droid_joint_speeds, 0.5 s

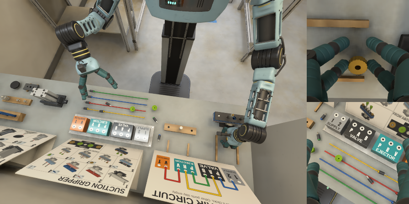R joints -12 35 22 131 59 -83 73, 447 -302 286, 58 34 -74, 50 -87 0, 112, tips 19 -66 131, 19 66 131, -19 66 131, -19 -66 131. L joints 35 29 -35 57 42 -79 10, 527 322 32, 0 0 -100, -100 -1 0, 20, tips 19 18 131, 19 -19 131, -19 -21 132, -19 21 132. Torso joints 832. Base. Camera 649 -21 803, -33 -9 -94, -16 99 -4

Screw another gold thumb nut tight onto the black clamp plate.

[0.00, 0.00, 0.00, 0.00, 0.00, 0.00, 0.00, 0.00, 0.000, 0.000, 0.000, 0.000, 0.000, 0.000, 0.000, 0.000, 0.000, 0.000, 0.000, 0.000, 0.01, 0.07, -0.03, 0.13, 0.06, -0.07, 0.06, 0.81, 0.000, 0.000, 0.000, 0.000, 0.000, 0.000, 0.000, 0.005, -0.002, 0.000, -0.006, -0.002, 0.000, 0.000, 0.000, 0.000]
